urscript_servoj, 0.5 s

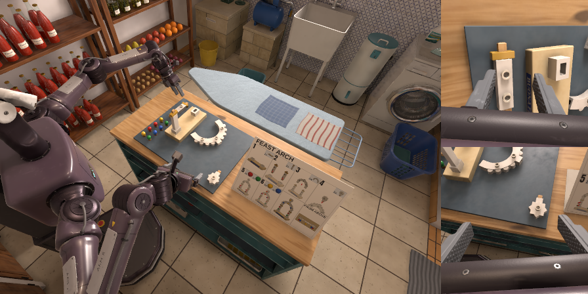R joints 60 105 -22 138 -61 25 -67, 412 -253 281, 58 41 -71, 57 -82 0, 110. L joints 100 35 -98 44 -74 24 -64, 695 297 118, 27 -34 -90, 17 -90 39, 48. Torso joints 690. Base. Camera 253 -610 968, 39 44 -81, 80 -60 6
servoj([1.0466, 1.8270, -0.3801, 2.4070, -1.0684, 0.4412, -1.1736]) # right
rq_move(0) # right
servoj([1.7423, 0.6190, -1.7169, 0.7657, -1.2833, 0.4260, -1.1131]) # left
rq_move(144) # left
set_torso([0.690])
set_base([0.000, 0.000, 0.0000])

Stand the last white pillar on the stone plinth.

servoj([1.0482, 1.8287, -0.3837, 2.4085, -1.0654, 0.4408, -1.1732]) # right
servoj([1.7929, 0.4335, -1.9351, 0.7989, -1.3048, 0.2549, -0.8710]) # left
set_base([0.000, 0.000, -0.0001])
